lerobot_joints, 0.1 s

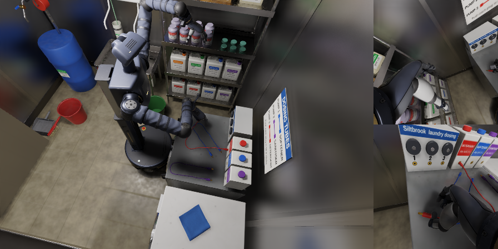R joints 75 17 -109 101 31 -87 154, 530 -19 53, 27 30 -92, 68 -73 -4, 16, tips 17 25 106, 17 69 107, 6 43 74, -10 40 66, -21 39 60. L joints -7 127 43 110 113 -75 43, 442 272 524, 0 0 -100, -100 0 0, 96, tips 15 12 123, 21 -106 124, 4 -106 125, -13 -107 122, -28 -104 102. Torso joints 778. Base. Camera 368 -807 1303, 2 49 -87, 100 1 4
{"right_j1.pos": 74.6, "right_j2.pos": 16.6, "right_j3.pos": -108.7, "right_j4.pos": 101.0, "right_j5.pos": 31.3, "right_j6.pos": -87.1, "right_j7.pos": 153.6, "right_grip.pos": 16, "right_thumb_x.pos": 16.8, "right_thumb_y.pos": 25.4, "right_thumb_z.pos": 106.0, "right_index_x.pos": 17.3, "right_index_y.pos": 68.6, "right_index_z.pos": 107.3, "right_middle_x.pos": 6.3, "right_middle_y.pos": 43.2, "right_middle_z.pos": 74.4, "right_ring_x.pos": -9.8, "right_ring_y.pos": 39.9, "right_ring_z.pos": 65.7, "right_little_x.pos": -21.0, "right_little_y.pos": 39.2, "right_little_z.pos": 59.7, "left_j1.pos": -6.5, "left_j2.pos": 127.5, "left_j3.pos": 43.0, "left_j4.pos": 110.1, "left_j5.pos": 112.8, "left_j6.pos": -75.1, "left_j7.pos": 43.3, "left_grip.pos": 100, "left_thumb_x.pos": 15.0, "left_thumb_y.pos": 12.0, "left_thumb_z.pos": 123.1, "left_index_x.pos": 21.1, "left_index_y.pos": -105.6, "left_index_z.pos": 124.2, "left_middle_x.pos": 4.0, "left_middle_y.pos": -106.2, "left_middle_z.pos": 125.3, "left_ring_x.pos": -12.6, "left_ring_y.pos": -106.9, "left_ring_z.pos": 121.5, "left_little_x.pos": -28.2, "left_little_y.pos": -104.4, "left_little_z.pos": 102.2, "t1.pos": 778.1, "forward.pos": 0.0, "left.pos": 0.0, "turn_left.pos": 0.0}

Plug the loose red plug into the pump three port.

{"right_j1.pos": 72.0, "right_j2.pos": 14.2, "right_j3.pos": -111.6, "right_j4.pos": 98.0, "right_j5.pos": 27.2, "right_j6.pos": -85.3, "right_j7.pos": 154.4, "right_grip.pos": 17, "right_thumb_x.pos": 16.8, "right_thumb_y.pos": 25.3, "right_thumb_z.pos": 106.0, "right_index_x.pos": 17.5, "right_index_y.pos": 69.4, "right_index_z.pos": 107.5, "right_middle_x.pos": 6.3, "right_middle_y.pos": 43.3, "right_middle_z.pos": 73.7, "right_ring_x.pos": -9.8, "right_ring_y.pos": 39.9, "right_ring_z.pos": 65.7, "right_little_x.pos": -21.6, "right_little_y.pos": 39.1, "right_little_z.pos": 59.2, "left_j1.pos": -6.5, "left_j2.pos": 127.4, "left_j3.pos": 42.9, "left_j4.pos": 110.5, "left_j5.pos": 112.7, "left_j6.pos": -75.0, "left_j7.pos": 43.6, "left_grip.pos": 100, "left_thumb_x.pos": 15.0, "left_thumb_y.pos": 12.0, "left_thumb_z.pos": 123.1, "left_index_x.pos": 21.1, "left_index_y.pos": -105.6, "left_index_z.pos": 124.2, "left_middle_x.pos": 4.0, "left_middle_y.pos": -106.2, "left_middle_z.pos": 125.3, "left_ring_x.pos": -12.6, "left_ring_y.pos": -106.9, "left_ring_z.pos": 121.5, "left_little_x.pos": -28.2, "left_little_y.pos": -104.4, "left_little_z.pos": 102.2, "t1.pos": 780.0, "forward.pos": 0.1, "left.pos": 0.0, "turn_left.pos": 0.0}
